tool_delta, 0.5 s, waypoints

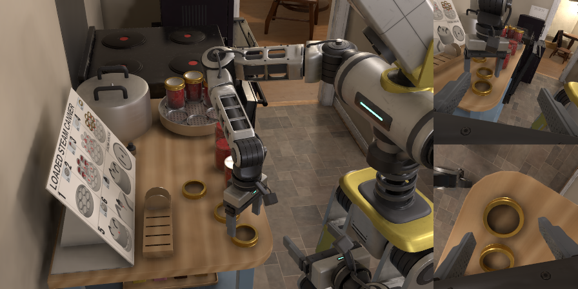R 74 829 829, 0 100 0, -65 0 -76, 88. L 198 713 669, -36 17 92, 93 0 36, 94. Base. Camera 891, 0 59 81, 100 -1 0

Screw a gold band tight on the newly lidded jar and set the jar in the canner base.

R501497548500500500500 L500500500 B500500500
